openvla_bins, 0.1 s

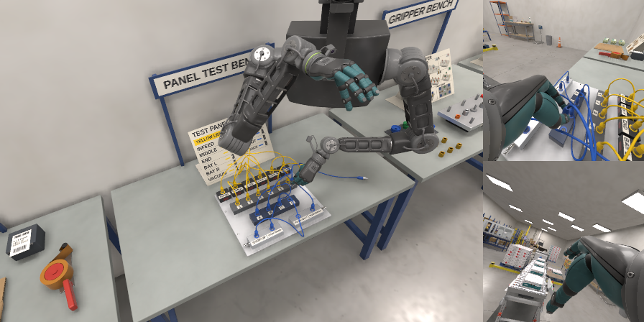R 275 -142 667, 52 86 -3, 6 -7 -100, 96, tips 15 -12 123, 21 106 124, 4 106 125, -13 107 122. L 230 88 1273, -48 49 73, 34 -66 67, 1, tips 13 -35 124, 17 -58 126, 7 -45 62, -10 -44 56. Base. Camera 1109, -9 -73 -68

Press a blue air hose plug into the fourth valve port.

128 128 128 128 128 128 255 128 128 128 128 128 128 128 128 128 128 128 128 128 140 137 128 127 129 0 128 128 128 128 128 128 128 128 128 128 128 128 128 128 128
